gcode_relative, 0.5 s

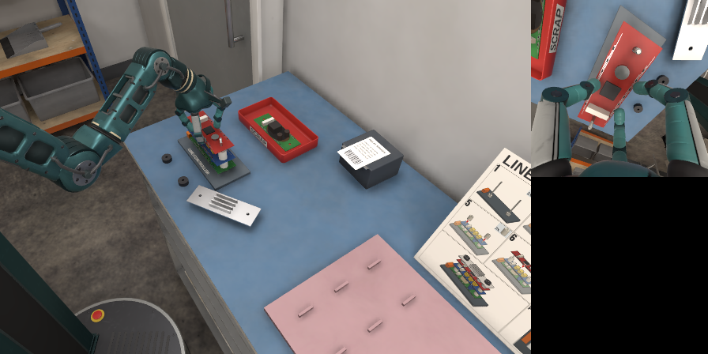R 378 379 111, 5 4 -100, -83 -55 -7, 53, tips 0 -41 153, 28 16 151, -28 16 151. Base. Camera 544 -406 790, 0 67 -74, 100 -1 -1

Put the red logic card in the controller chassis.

G91 G1 X0.1 Y0.8 Z-11.2 A0.0 B0.0 C0.0 S38.7
M100 (index) 1.1 1.0 0.3
M100 (middle) -0.8 1.1 0.3
